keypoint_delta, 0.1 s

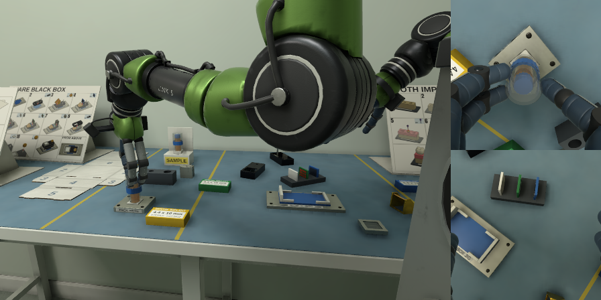R 286 115 611, -25 81 52, 83 -10 55, 126, tips 0 -75 146, 12 74 147, -12 74 147. L -210 205 558, 0 100 0, -58 0 81, 28, tips 0 22 146, 12 -22 147, -12 -22 147. Camera 279, 0 25 97, 100 0 0

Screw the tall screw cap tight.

R500500500 L501501500509499487490499513t500497500i500504500m500502500
